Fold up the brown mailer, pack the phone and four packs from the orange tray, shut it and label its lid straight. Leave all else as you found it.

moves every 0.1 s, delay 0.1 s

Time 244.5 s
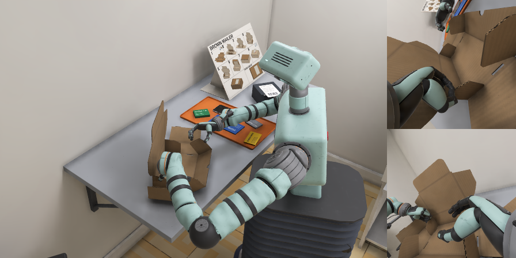C536 R503752570472519406404487526044t512511605i517567605m503568605e601754640 L466762522466594505502507400000t512464589i516458590m506462552e505728429

R494516499
R491515500500501500500
R489510501
R486504501
R483499502
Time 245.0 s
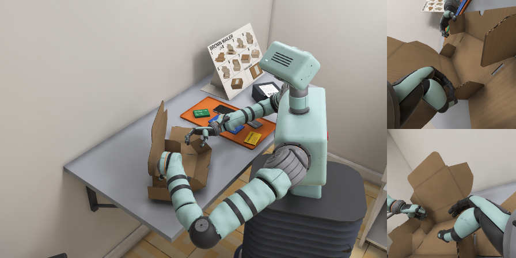C536 R498758569472518406404487526044t513511605i517567605m503568605e597753641 L466762522466594505502507400000t512464589i516458590m506462552e505728429

R482498502
R481500501
R480502501t498501500
R479504501
R480506501t496501499
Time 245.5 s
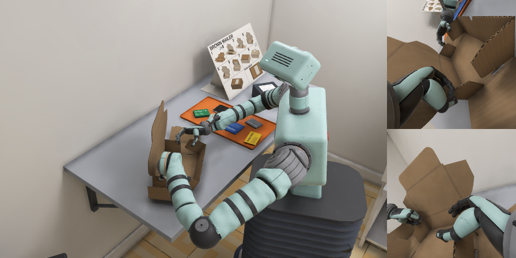C536 R488758570472519406404487526044t515510605i517567605m503568605e586749643 L466762522466594505502507400000t512464589i516458590m506462552e505728429

R483508501
R489509500t495501499
R496509499t494500500
Rt493499500
R501506499t492497500
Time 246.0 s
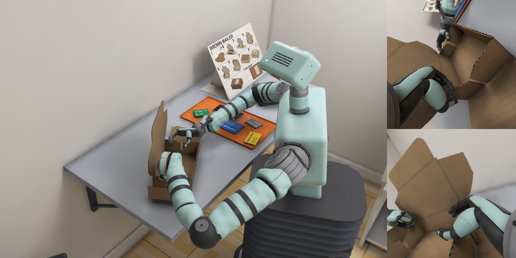C536 R482761571472519406404487526040t516515604i517567605m504567605e575742645 L466762522466594505502507400000t512464589i516458590m506462552e505728429

R501505499500500500500t491496500
R501505499t491495499m498501501
Rt491495499
Rt491495499 L500507499
R501506498t490494499 L502499499
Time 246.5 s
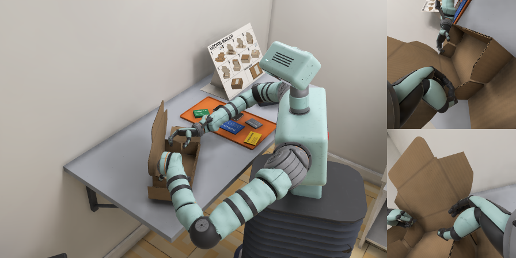C536 R481761571472520406404487526041t515514605i517567605m504567606e575742645 L466762522466594505503507400000t512464589i516458590m506462552e505728429

R501508498 L505487499
Rm497502500 L507470499
Rt491494498 L509461496t505487492i503513491
Rm497500499 L509468491503502495500t504495503i500505503m500500502
Rt491493498m496499499 L507478485506504489500t501521515i497477515m500501505
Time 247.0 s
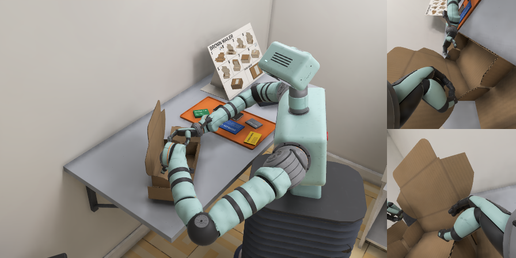C536 R481761571472521406404486525043t513513604i517567605m505570606e575741645 L469750520467594506502507400000t512464590i516458592m506462552e504721427

L504486480507505486500t499542513i495455512m500501508
Rt491492499m496498500 L504490478507506485500t499542507i497459505m500500505
Rm496498500 L504493479507506486500t500528499i500475497m500500505
Rt498499500i500498500m498499500 L503494481507505488500
Rt500507499i500495499m499497500 L502495485505503490500
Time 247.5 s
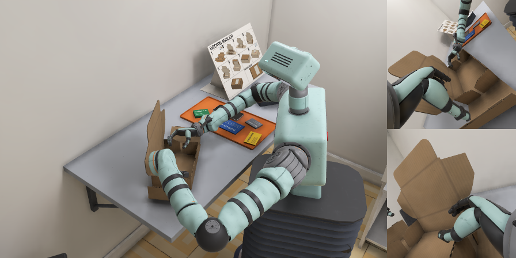C536 R481761571472521406404486525044t512511605i517567605m504569605e574741645 L473744509492598520496520402056t513508604i512415605m506464561e510716418

Rt500510499i500494499m499496500 L502496490503502493500
Rt498505499i500497500 Lt500501500
Rt497498500i500501500m498498500
Rt497495500i500503500 L500499501500500499500
Rt497494500m497500500
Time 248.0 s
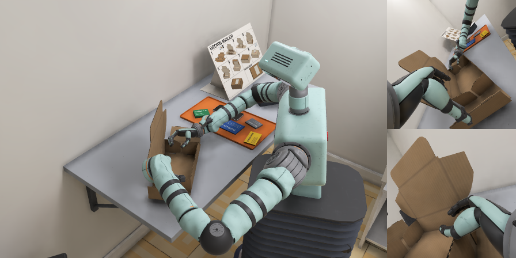C536 R481761571472521406404486526032t516520604i517563605m506567605e575742645 L474742506501597524495524403060t513511603i513413605m506464562e512716415

Rt497494500i500502500
Ri500502500
Rt496495500
L500500501
hold
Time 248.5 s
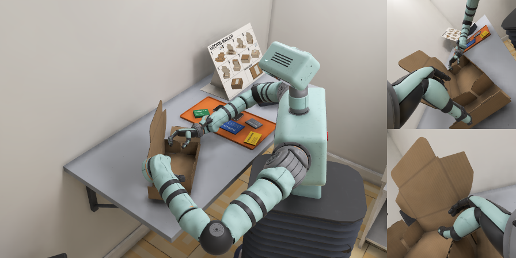C536 R481761571472521406404486526038t517516604i517566605m506568605e575742645 L474742506501597524495524403060t513511603i513413605m506464562e512716415

hold
Rt496497500
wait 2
Rt496497500
hold
Li502497499m499499508
Li503497500m498494525
Li504497500m498471539
Li504498500m498454533
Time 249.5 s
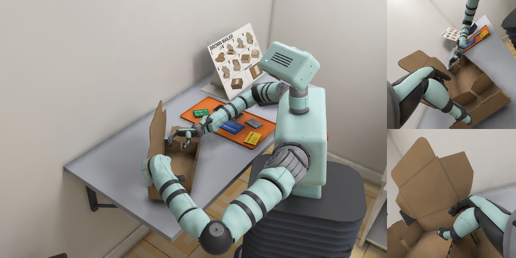C536 R481761571472521406404486526040t516514604i517566605m506568605e575742645 L474743506501597524495524403060t513511603i514413605m505463573e512716415

Lm499457517
Li501500500m501473503
Lm501487499
hold
Lm500498500
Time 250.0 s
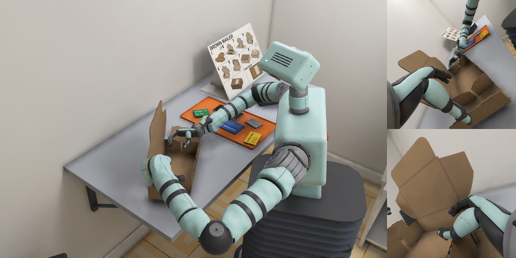C536 R481761571472521406404486526040t516514604i517566605m506568605e575742645 L474743506501597524495524403081t513511603i518411604m503412606e512716415

hold
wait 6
L500517504
L500533508501501500500
L500534507508501500500
L500528503515500500500
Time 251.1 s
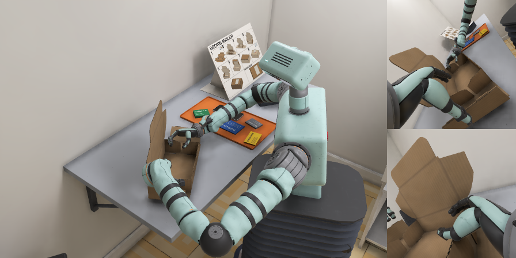C536 R481761571472521406404486526040t516514604i517566605m506568605e575742645 L474750507502597525495525403081t513511603i518411604m503410606e512721417

L501522499517500499500
L501517498518500499500
L500517498517500499500
R503505499 L500518499516500499500
L501509502514499500500
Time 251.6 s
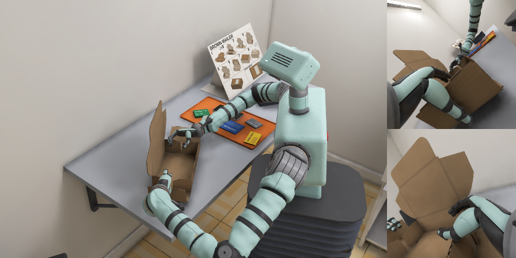C536 R481761571472521406404486526040t517514604i517566605m506568605e575742645 L474762508504584554495554416081t513511603i518411604m503410606e522740417

L502495506512499500500
L502485510511500499500
L503480513510500499500
L503480515509500500500
L503483516507500500500
